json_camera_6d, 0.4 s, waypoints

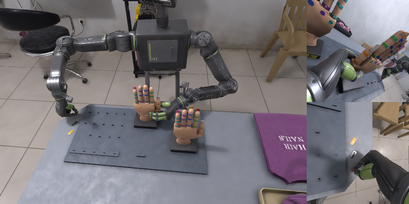R -431 60 1089, 37 26 89, -55 83 -1, 0, tips 15 40 124, 17 52 126, 7 45 63, -10 43 56, -22 42 51. L -7 43 986, -98 4 21, 11 -74 67, 22, tips 15 -29 124, 23 -66 125, 6 -66 125, -11 -43 56, -22 -41 51. Base. Camera 871, -4 -66 -75
{"right": {"position": [-0.431, 0.060, 1.089], "rotation": [0.746, 0.488, -0.453, -0.551, 0.834, -0.008], "gripper": 0.000, "thumb": [0.015, 0.040, 0.124], "index": [0.017, 0.052, 0.126], "middle": [0.007, 0.045, 0.063], "ring": [-0.010, 0.043, 0.056], "little": [-0.022, 0.042, 0.051]}, "left": {"position": [-0.007, 0.043, 0.986], "rotation": [-0.183, -0.673, -0.717, 0.110, -0.738, 0.665], "gripper": 0.022, "thumb": [0.015, -0.029, 0.124], "index": [0.023, -0.066, 0.125], "middle": [0.006, -0.066, 0.125], "ring": [-0.011, -0.043, 0.056], "little": [-0.022, -0.041, 0.051]}, "base": [0.000, 0.000, 0.000]}

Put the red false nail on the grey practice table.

{"right": {"position": [-0.430, 0.060, 1.088], "rotation": [0.746, 0.488, -0.453, -0.551, 0.834, -0.008], "gripper": 0.000, "thumb": [0.019, 0.051, 0.120], "index": [0.019, 0.040, 0.120], "middle": [0.007, 0.045, 0.063], "ring": [-0.010, 0.043, 0.056], "little": [-0.022, 0.042, 0.051]}, "left": {"position": [-0.008, 0.045, 0.989], "rotation": [-0.187, -0.668, -0.720, 0.111, -0.743, 0.660], "gripper": 0.007, "thumb": [0.015, -0.057, 0.113], "index": [0.021, -0.048, 0.119], "middle": [0.005, -0.049, 0.118], "ring": [-0.011, -0.043, 0.056], "little": [-0.022, -0.041, 0.051]}, "base": [0.000, 0.000, 0.000]}
